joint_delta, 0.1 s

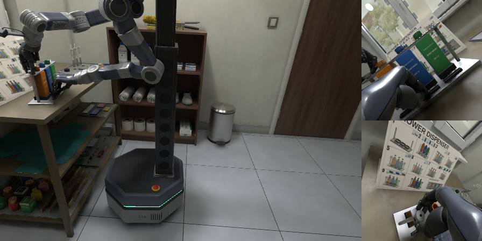R joints -35 76 -74 44 34 -106 112, 482 174 925, 1 0 -100, 76 -65 1, 20, tips 12 27 124, 24 62 125, 6 63 124, -10 42 56, -22 42 51. L joints 29 -28 -44 98 -86 -15 71, 438 52 790, 58 -2 -82, -82 2 -58, 0, tips 12 -48 122, 21 -49 125, 4 -52 126, -12 -46 121, -28 -49 110. Torso joints 577. Base. Camera -144 1173 1199, -5 -89 -45, -100 3 5

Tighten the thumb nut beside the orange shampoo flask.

R600486453664500584350505t500498499i500504499m500504500r500500500l500500500 L501501501495498499503500t503501501i500506498m500505498l500500500
